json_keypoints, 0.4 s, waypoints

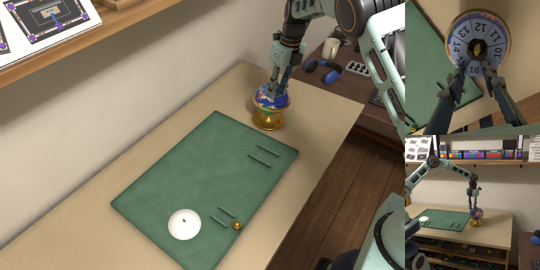R 515 -363 174, 4 5 -100, -33 -94 -6, 34. Base. Camera 198 425 791, 45 -53 -72, -78 -63 -3
{"arm": {"points": [510.9, -369.6, 293.7, 524.3, -337.7, 175.6, 506.1, -388.8, 172.2]}, "base": [0.0, 0.0, 0.000]}

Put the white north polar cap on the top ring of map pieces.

{"arm": {"points": [510.6, -368.1, 294.7, 525.4, -331.6, 176.9, 504.3, -391.8, 173.0]}, "base": [0.2, 0.0, 0.001]}
